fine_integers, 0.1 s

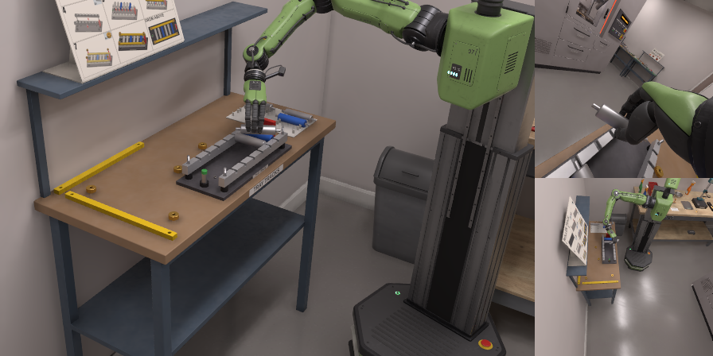R 459 -431 136, 19 19 -96, 68 68 27, 22, tips 15 28 124, 21 65 125, 4 65 126, -12 64 121. Base. Camera 1721 820 964, -63 -60 -49, -71 70 5
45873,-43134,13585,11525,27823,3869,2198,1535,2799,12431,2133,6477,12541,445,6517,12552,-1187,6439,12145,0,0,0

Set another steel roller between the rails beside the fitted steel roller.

45980,-43614,13357,12081,27732,3673,705,1502,5608,11337,2048,4796,11950,467,5804,12317,-1135,5841,11949,0,0,0
